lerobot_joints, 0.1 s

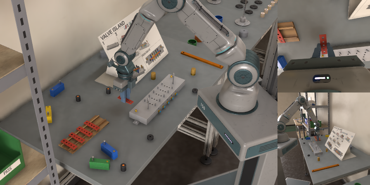R joints 35 42 -5 112 9 26 11, 426 -301 70, 1 0 -100, -84 -53 -1, 21. Torso joints 602. Base. Camera 859 969 1148, -29 -73 -62, -93 36 0
{"j1.pos": 35.2, "j2.pos": 42.0, "j3.pos": -5.4, "j4.pos": 111.6, "j5.pos": 8.7, "j6.pos": 26.3, "j7.pos": 10.6, "grip.pos": 19, "t1.pos": 602.0, "forward.pos": 0.0, "left.pos": 0.0, "turn_left.pos": 0.0}

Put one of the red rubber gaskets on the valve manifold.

{"j1.pos": 41.7, "j2.pos": 38.2, "j3.pos": -5.0, "j4.pos": 117.9, "j5.pos": 7.6, "j6.pos": 24.2, "j7.pos": 4.6, "grip.pos": 0, "t1.pos": 602.0, "forward.pos": 0.0, "left.pos": 0.0, "turn_left.pos": 0.0}
